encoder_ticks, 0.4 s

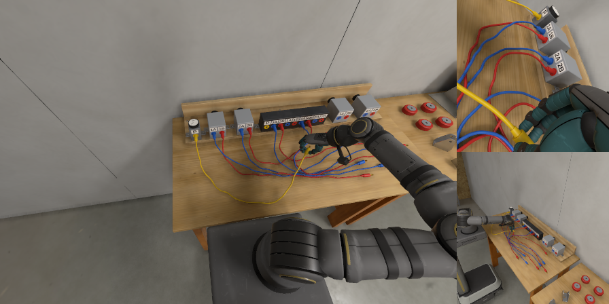R joints 110 69 83 112 -40 50 -67, 390 -209 951, 9 -7 -99, 67 75 1, 9, tips 13 30 103, 20 52 105, 5 51 104. Torso joints 592. Base. Head -9 55. Camera 10 147 1553, 57 -9 -82, -15 -99 0
3295,2828,2987,3319,1588,2618,1282,9,13,30,103,20,52,105,5,51,104,592,0,0,2048,1950,2673

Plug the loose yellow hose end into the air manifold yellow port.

2959,2920,2963,3061,1591,2793,1106,0,14,43,99,19,45,103,5,44,101,592,0,0,2048,1950,2673
